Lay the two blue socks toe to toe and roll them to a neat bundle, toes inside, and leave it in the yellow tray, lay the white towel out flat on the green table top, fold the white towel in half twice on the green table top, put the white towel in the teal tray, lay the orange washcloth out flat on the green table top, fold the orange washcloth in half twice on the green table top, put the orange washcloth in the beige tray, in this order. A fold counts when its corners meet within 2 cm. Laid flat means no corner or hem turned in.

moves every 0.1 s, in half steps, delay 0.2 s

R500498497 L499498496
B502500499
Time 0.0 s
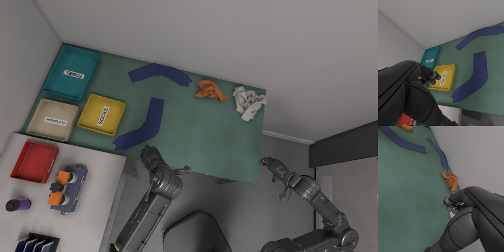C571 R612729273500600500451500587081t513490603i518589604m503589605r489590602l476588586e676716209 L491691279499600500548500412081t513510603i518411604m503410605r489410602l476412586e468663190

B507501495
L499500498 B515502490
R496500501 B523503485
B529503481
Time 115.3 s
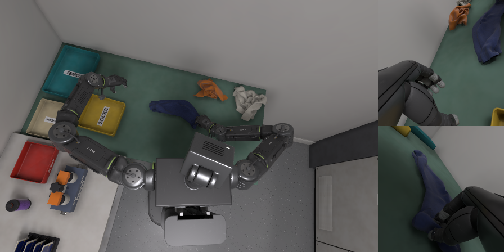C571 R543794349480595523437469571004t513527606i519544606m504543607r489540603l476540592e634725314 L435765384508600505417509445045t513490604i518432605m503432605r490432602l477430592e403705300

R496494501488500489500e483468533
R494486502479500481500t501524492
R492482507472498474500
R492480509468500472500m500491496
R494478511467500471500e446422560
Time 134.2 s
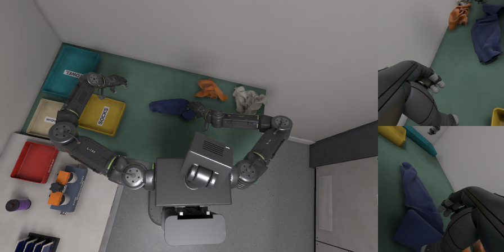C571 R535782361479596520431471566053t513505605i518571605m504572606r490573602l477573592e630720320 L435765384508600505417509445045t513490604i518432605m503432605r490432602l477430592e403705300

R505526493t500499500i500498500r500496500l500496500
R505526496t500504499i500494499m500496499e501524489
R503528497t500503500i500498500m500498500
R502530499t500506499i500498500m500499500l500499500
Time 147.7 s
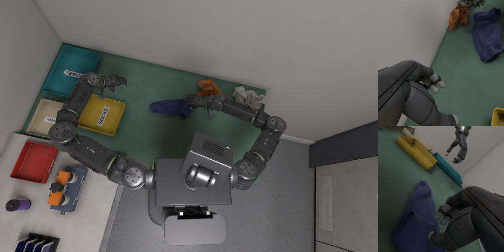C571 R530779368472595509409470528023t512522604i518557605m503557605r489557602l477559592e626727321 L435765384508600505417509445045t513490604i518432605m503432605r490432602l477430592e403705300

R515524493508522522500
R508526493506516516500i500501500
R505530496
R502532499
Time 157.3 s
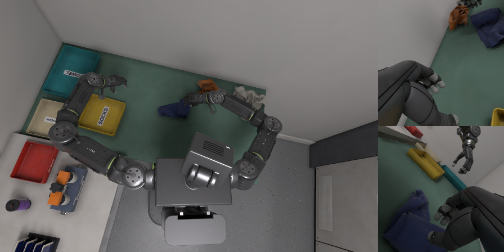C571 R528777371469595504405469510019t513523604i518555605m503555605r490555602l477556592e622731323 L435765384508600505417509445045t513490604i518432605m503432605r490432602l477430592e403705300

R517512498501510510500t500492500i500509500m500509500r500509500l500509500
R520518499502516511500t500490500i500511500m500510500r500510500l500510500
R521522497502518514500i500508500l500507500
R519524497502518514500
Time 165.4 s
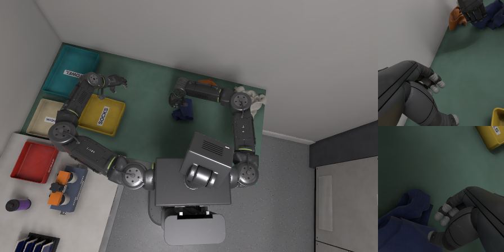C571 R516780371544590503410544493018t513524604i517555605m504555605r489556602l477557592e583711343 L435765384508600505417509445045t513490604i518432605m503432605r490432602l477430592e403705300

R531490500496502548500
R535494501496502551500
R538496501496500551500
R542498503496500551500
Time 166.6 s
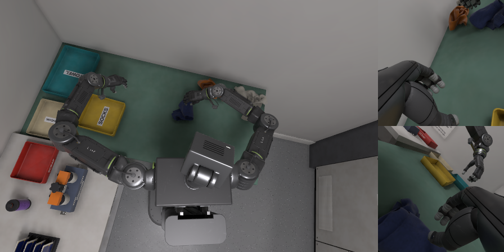C571 R529777372471596499405471493018t513524604i517555605m504555605r489556602l477557592e617730326 L435765384508600505417509445045t513490604i518432605m503432605r490432602l477430592e403705300

hold
R515504490500498506500t500496500i500503500m500503500r500503500l500503500e510502494
R528510481499496508500t500491500i500509500m500509500r500509500l500509500
R537516476499496511500t500489500i500511500m500511500r500511500l500511500
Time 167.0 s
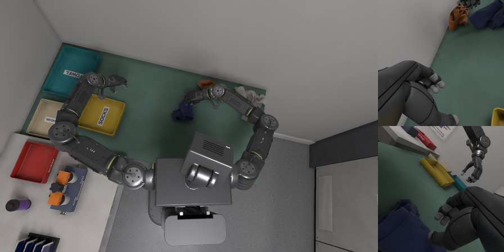C571 R530777372470595498405470493018t513524604i517555605m504555605r489556602l477557592e618731326 L435765384508600505417509445045t513490604i518432605m503432605r490432602l477430592e403705300

R539520477499494514500
R531524481497494515500
R522528486499494514500t500498500
R512530490499496511500
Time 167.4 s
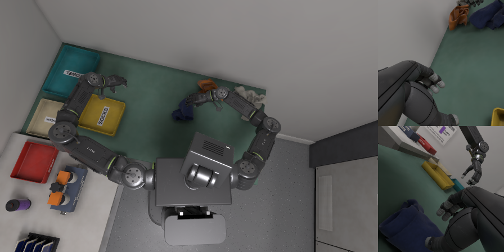C571 R534779369465593497407464491039t513514604i517565605m503565605r489566602l477567592e621733322 L435765384508600505417509445045t513490604i518432605m503432605r490432602l477430592e403705300

R505532490
R501534492
R496538493
R493544495
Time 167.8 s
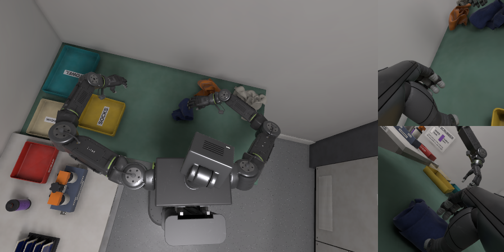C571 R536784368458591495410458489042t513512604i517567605m503566605r489567602l477568592e622737319 L435765384508600505417509445045t513490604i518432605m503432605r490432602l477430592e403705300

R490544498
R490532498
R494518500
hold
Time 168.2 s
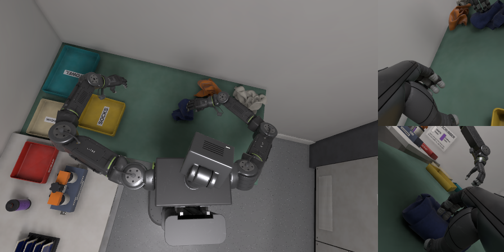C571 R535791367458591495410458489042t513512604i517567605m503566605r489567602l477568592e620741319 L435765384508600505417509445045t513490604i518432605m503432605r490432602l477430592e403705300

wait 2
Rt500501500r501499500l500499500
Rt500505500i500495500m500495500r500495500l500495500
R499502498r500495500
R497502497500500497500t500505500m500495500r500495500l500495500
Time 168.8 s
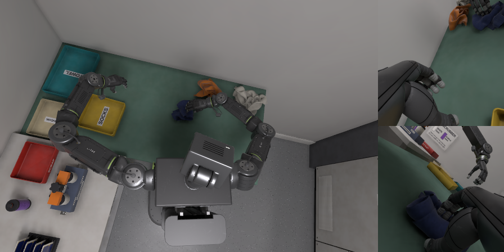C571 R535793367458591495410458489041t513513604i517567605m504566605r489567602l477568592e619742319 L435765384508600505417509445045t513490604i518432605m503432605r490432602l477430592e403705300

R497500497t500504500i500496500m500495500r500494500l500495500
R497500497t500504500i500496500m500495500l500495500
R496500498t500504500i500496500m500495500r500494500l500495500
Rt500504500i500496500m500495500r500494500l500495500
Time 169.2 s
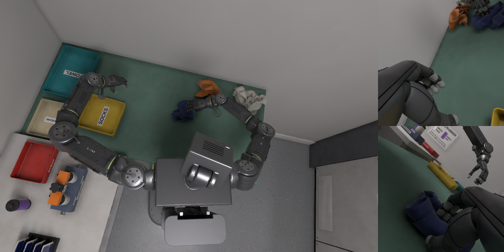C571 R534793367459591495410458489031t513518604i517562605m504561605r489562602l476562592e618742319 L435765384508600505417509445045t513490604i518432605m503432605r490432602l477430592e403705300

R497502500500500497500t500504500i500496500m500495500r500494500l500495500
R499502498t500505500i500496500m500495500r500493499l501495500
Rt500505500i500495500m500494500r500493499l501495500
Rt500505500i500495500m500494500r500493499l500495500
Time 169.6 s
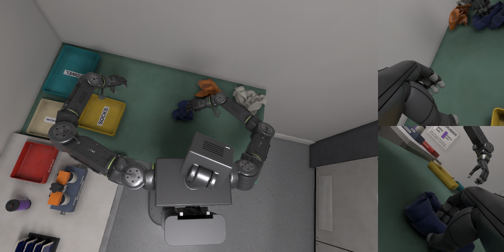C571 R533793367459591495410459489023t513521605i517558605m504557606r489556603l476556592e618742320 L435765384508600505417509445045t513490604i518432605m503432605r490432602l477430592e403705300

Rt500506500i500494500m500494500r500494499l500495500
Rt500507499i500494500m500493499r501493499l500495500
Rt500509499i500493500m500498499r501493499l500495500
Rt500504499i500492499l500495500
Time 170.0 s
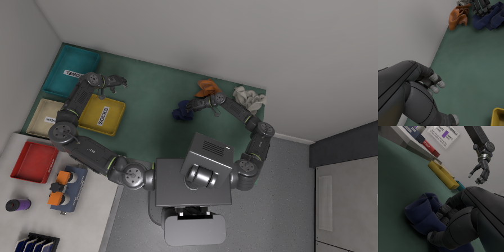C571 R533793367460591496409460489018t513523605i517555606m504553606r489551603l477550592e618742320 L435765384508600505417509445045t513490604i518432605m503432605r490432602l477430592e403705300

Ri500492499r500493499l500494500
Rt501510497i500492497m500495498r500497499l500499500
Rt501517495i500490496m500493498r501496498
Rt502521494i499488496m500493498r501495498
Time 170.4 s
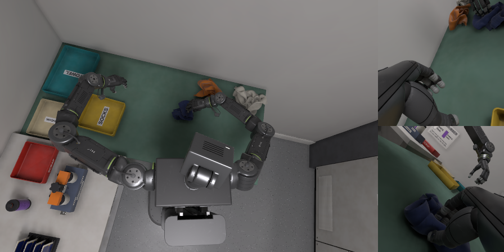C571 R533793367460591496409460489016t512524606i518552607m503552606r489548603l476544592e618742320 L435765384508600505417509445045t513490604i518432605m503432605r490432602l477430592e403705300

Ri499489496r501496498
R504504499499500496500
R510500502503498485500e500476516
R512496505503496473500m500494498
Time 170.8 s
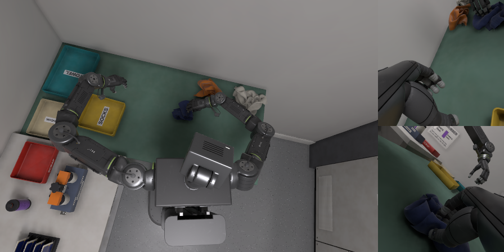C571 R533793367460591496409460489011t513528605i518551606m503551606r489547603l476544592e618742320 L435765384508600505417509445045t513490604i518432605m503432605r490432602l477430592e403705300

R515492505505496466500t501518494r501497499
R515490505506494464500
R513488502504494462500
R510484499506494461500
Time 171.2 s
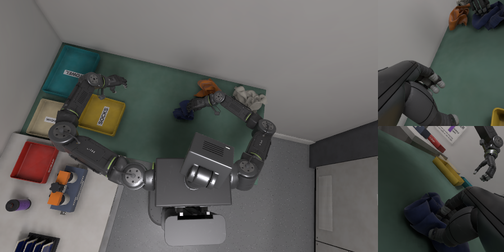C571 R534792368470595497406470487010t513528605i517551606m503550606r489547603l476544592e618737323 L435765384508600505417509445045t513490604i518432605m503432605r490432602l477430592e403705300

R504480499507494459500
R502478499509494458500m501495498
R499476498508494457500r500498499e469442537
R499476498509494455500
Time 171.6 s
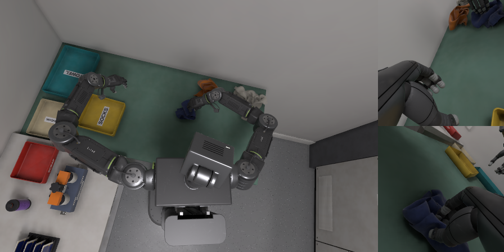C571 R537790368490600499402490483009t513528605i517550606m503549605r490546602l476544592e617730327 L435765384508600505417509445045t513490604i518432605m503432605r490432602l477430592e403705300

R499476498509494455500
R496480498510494457500
R490482498510494460500
R483486496510494460500
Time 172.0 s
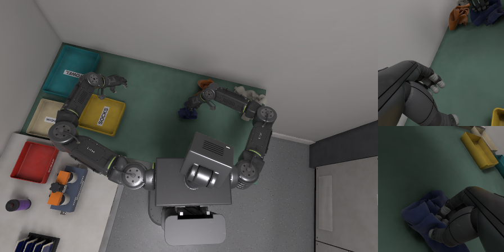C571 R537787368514599503403515480009t513528605i517550606m504549605r490546602l476544592e612721333 L435765384508600505417509445045t513490604i518432605m503432605r490432602l477430592e403705300

R476488494510494460500
R469490492510494460500
R464492492511494461500l500499500e414466529
R460496490511494464500e404462527
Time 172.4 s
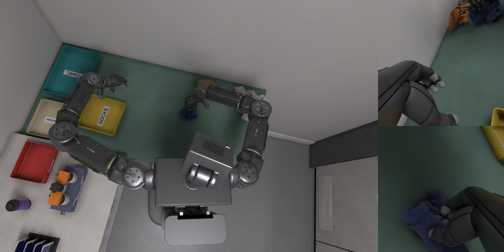C571 R536784368536593509410537478009t513528605i517550606m504549605r490546602l476544592e603715338 L435765384508600505417509445045t513490604i518432605m503432605r490432602l477430592e403705300

R458502488510496465500e402466521
R458508488510496468500m500495498
R456516488509498471500
R454522487509498474500e400500504
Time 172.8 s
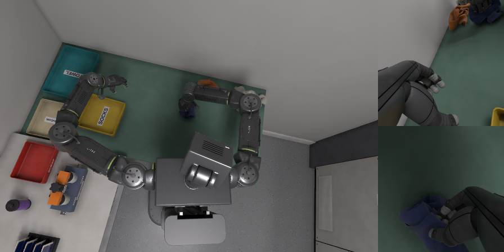C571 R530783367554583515420556478008t513528605i517550606m504548605r490546602l476544592e589710342 L435765384508600505417509445045t513490604i518432605m503432605r490432602l477430592e403706300

R451528486509498474500i500490497
R456526488509498477500
R470520489507498484500
Ri499490496
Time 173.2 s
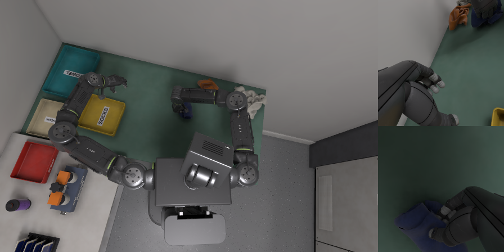C571 R523786366566572519431569479008t513528605i518549606m503548605r490546602l476543592e574709343 L435765384508600505417509445045t513490604i518432605m503432605r490432602l477430592e403705300

hold
hold
Ri499490497
hold
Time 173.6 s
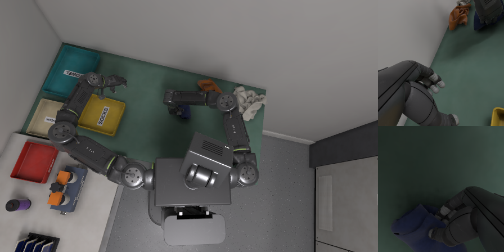C571 R519789365571567521436575481008t513528605i518549605m503548605r490546602l476543592e566710343 L435765384508600505417509445045t513490604i518432605m503432605r490432602l477430592e403705300

hold
Rt501518493
R500498497m500495498
R495502497e493514498
R489504494
R484504493e486528496
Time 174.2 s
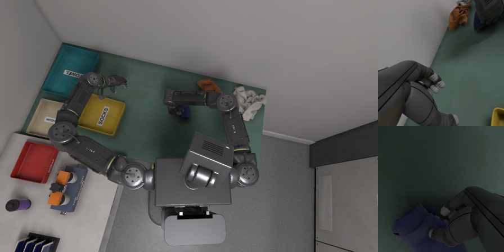C571 R519789365571567521436575481008t513528605i517549606m503548605r490546602l476543592e566710343 L435765384508600505417509445045t513490604i518432605m503432605r490432602l477430592e403705300

R485504495
hold
hold
R500500497500500500500
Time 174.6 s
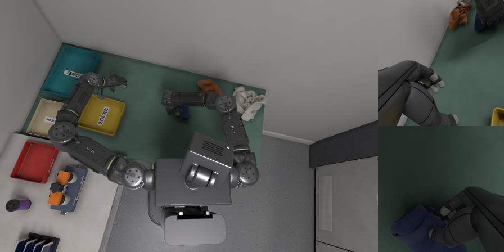C571 R517789364571567521436575481008t513528605i517549606m503548605r490546602l476543592e565714342 L435765384508600505417509445045t513490604i518432605m503432605r490432602l477430592e403705300

hold
hold
hold
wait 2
Rt501517494i500491496m500496498r500499500e502510499
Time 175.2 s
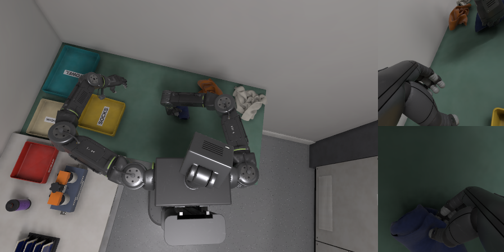C571 R516790364572567521436575481008t513528605i517549606m503548605r490546602l476543592e564714342 L435765384508600505417509445045t513490604i518432605m503432605r490432602l477430592e403705300

R500498497500500503500t501509497i500497498m500501499r500504500l499506500
R497496497t500498499i500505499m500506500r500509500l500511500
R496494495498500504500t500494500i500507500m501508500r500510500l500513500
R490490495497500508500t500494500i500507500m501507500r500508500l500508500
R485486495495500515500t500495500m500504500r500504500l501506500
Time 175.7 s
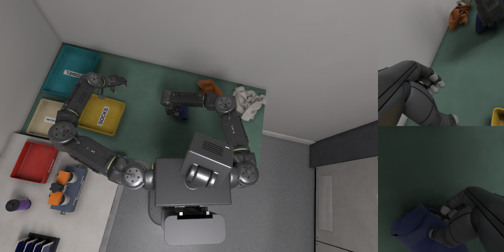C571 R516790364571567521436574481011t513527605i518551605m503551605r490550602l476549592e565715342 L435765384508600505417509445045t513490604i518432605m503432605r490432602l477430592e403705300

R481480493494500521500i500501500m500501500r500501500e511482504
R482474492492500525500t500500499e518470506
R489468494494502529500t500501500
R496462498492504533500
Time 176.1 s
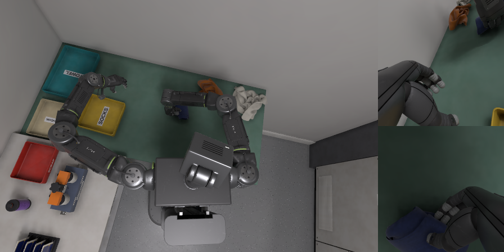C571 R513788364566572519431569479024t513521605i518557605m503557605r490557602l477558592e566715342 L435765384508600505417509445045t513490604i518432605m503432605r490432602l477430592e403705300

R504456502490508538500
R511452504489508539500
R517452504490510540500
R521456503490510540500
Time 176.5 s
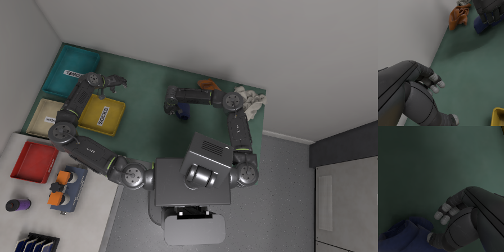C571 R511783363553583515420555478023t513522605i518557605m504557605r490557602l477559592e574711343 L435765384508600505417509445045t513490604i518432605m503432605r490432602l477430592e403706300

R524460500493514538500
R527464498495518534500
R537468494496522530500
R546472492499524527500
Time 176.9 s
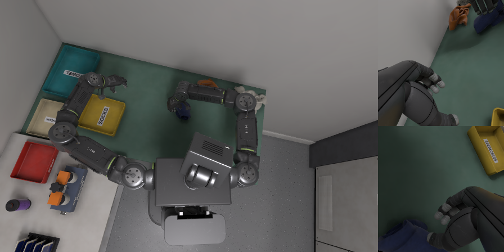C571 R513776364534594508409535480022t513522605i518557605m504557605r490557602l477559592e587711342 L435765384508600505417509445045t513490604i518432605m503432605r490432602l477430592e403706300

R559476489500526524500
R569476485501526523500
R582478482501528523500
R594478480501528523500
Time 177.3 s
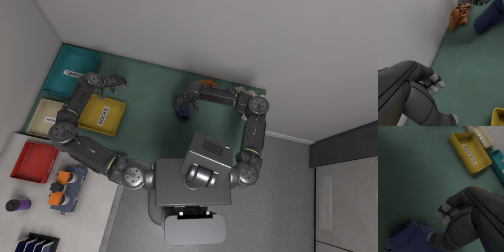C571 R519772363520598504402520492022t513522605i518557605m504557605r490557602l477559592e601711339 L435765384508600505417509445045t513490604i518432605m503432605r490432602l477430592e403706300

R602480478501528523500
R611482479501526523500
R621484478501526523500
R631484477501526523500e614496381
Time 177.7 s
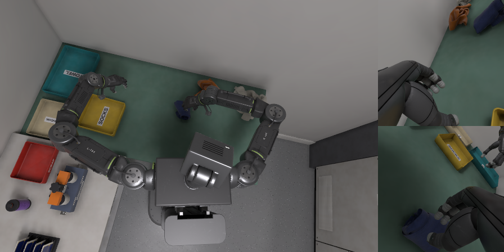C571 R532768360508600503401507507022t513522605i518557605m504557605r490557602l477559592e620712330 L435765384508600505417509445045t513490604i518432605m503432605r490432602l477430592e403706300

R638488474501526523500
R643492470500526521500
R646496467500526521500
R639498468500524518500
